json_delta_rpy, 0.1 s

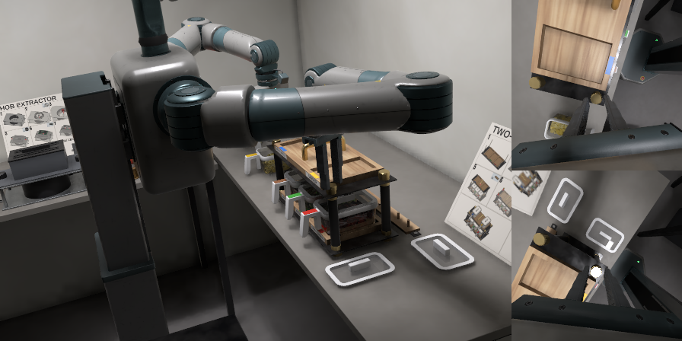R 411 -104 217, 0 0 -100, -92 -39 0, 36. L 411 303 218, 0 0 -100, -92 -39 0, 36. Base. Camera -117 -1295 820, 25 89 -39, 94 -32 -12

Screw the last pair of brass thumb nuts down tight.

{"right": {"position": {"x": 0.4, "y": 0.0, "z": -1.0}, "rotation": {"roll": 0.0, "pitch": 0.0, "yaw": 0.5}}, "left": {"position": {"x": 0.1, "y": -0.1, "z": -0.7}, "rotation": {"roll": 0.0, "pitch": 0.0, "yaw": 0.2}}}
